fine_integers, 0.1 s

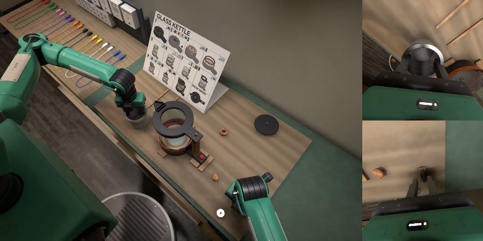R 437 -363 59, 1 0 -100, -3 -100 0, 25. L 464 185 85, 0 -1 -100, 59 -81 1, 63. Base. Camera 217 -350 916, 35 37 -86, 65 -75 -6
43743,-36307,5931,-31398,475,-98,2527,46366,18512,8549,29778,9739,-62,6290,0,0,0

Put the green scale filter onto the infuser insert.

43816,-36457,5337,-31392,475,-83,1727,46272,18494,8485,29773,9731,-66,7473,-1,11,3
